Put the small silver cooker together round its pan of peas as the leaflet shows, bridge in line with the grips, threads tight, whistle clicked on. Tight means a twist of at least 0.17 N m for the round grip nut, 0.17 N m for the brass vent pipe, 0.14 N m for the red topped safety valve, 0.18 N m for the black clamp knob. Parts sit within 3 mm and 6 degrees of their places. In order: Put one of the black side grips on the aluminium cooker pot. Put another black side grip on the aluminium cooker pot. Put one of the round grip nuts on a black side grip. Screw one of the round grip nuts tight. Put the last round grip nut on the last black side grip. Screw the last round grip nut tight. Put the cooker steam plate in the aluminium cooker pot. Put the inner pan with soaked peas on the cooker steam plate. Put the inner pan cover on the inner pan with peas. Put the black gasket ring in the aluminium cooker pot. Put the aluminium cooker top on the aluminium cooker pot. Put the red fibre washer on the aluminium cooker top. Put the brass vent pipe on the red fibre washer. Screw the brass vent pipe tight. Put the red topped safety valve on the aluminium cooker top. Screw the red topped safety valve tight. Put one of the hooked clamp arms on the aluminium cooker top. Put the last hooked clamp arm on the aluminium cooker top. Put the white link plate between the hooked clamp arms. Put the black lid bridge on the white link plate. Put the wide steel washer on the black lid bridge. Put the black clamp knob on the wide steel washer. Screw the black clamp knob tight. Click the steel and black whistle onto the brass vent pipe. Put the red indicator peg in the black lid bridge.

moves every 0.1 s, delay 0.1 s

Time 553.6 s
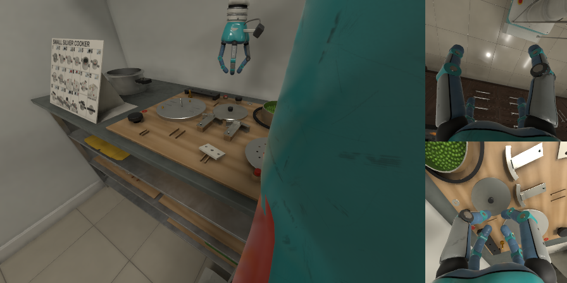C538 R518528382500600499401500515028t500479623i521500623m500521623r480500623e578451348 L415533189499600499586501550126t500573623i573500623m500427623r427500623e406466118 E440538

B451500502
R500498500 B456500502
B462500502
B467500502
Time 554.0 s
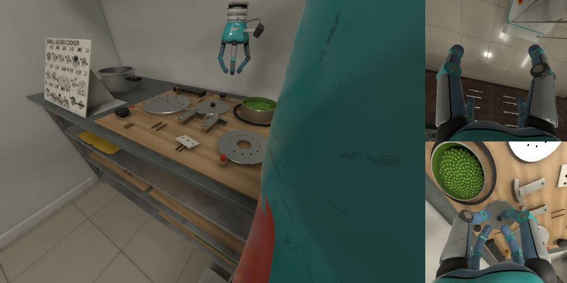C539 R520522384500600499401500515028t500479623i521500623m500521623r480500623e580446350 L417528191499600499586501550126t500573623i573500623m500427623r427500623e409460121 E440538

B472500502
B479500502
B485500502
B491500501
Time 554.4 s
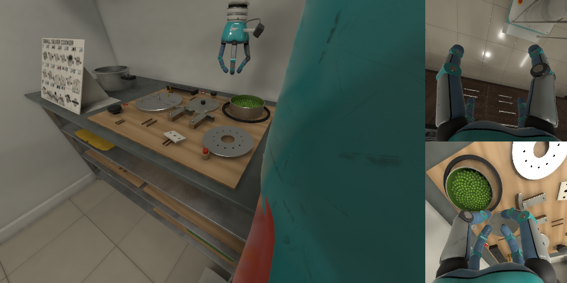C538 R517526384500600499401500514028t500479623i521500623m500521623r480500623e577450351 L417531190499600499586501551126t500573623i573500623m500427623r427500623e409464119 E440538

hold
hold
hold
hold
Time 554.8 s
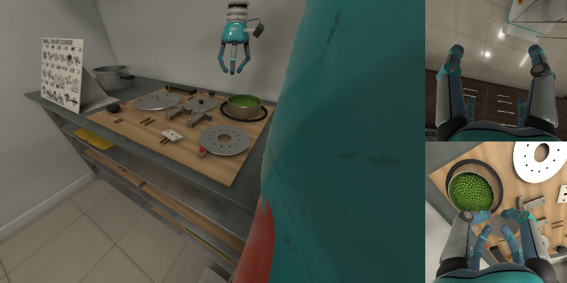C538 R518527385500600499401501515028t500479623i521500623m500521623r480500623e578450351 L416532191499600499586501551126t500573623i573500623m500427623r427500623e408465120 E440538

hold
R499502491t500505500i494500500m500495500r505500500
R497506481499500499500 L500499500
R496510470i494500500m500494500r505500500
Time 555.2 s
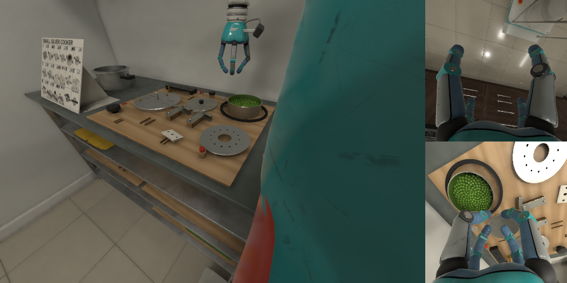C538 R517527383500600499401501515027t500480623i520500623m500520623r480500623e578450351 L416532191500600499586501551126t500573623i573500623m500427623r427500623e408465120 E440538

R494513462498500499500t500505500i494500500m500494500r506500500
R493515458498500499500t500504500i494500500m500494500r505500500
R492515457498500499500t500505500i494500499m500494499r506500499
R493516457498500498500t500505500i494500499m500494499r506500499
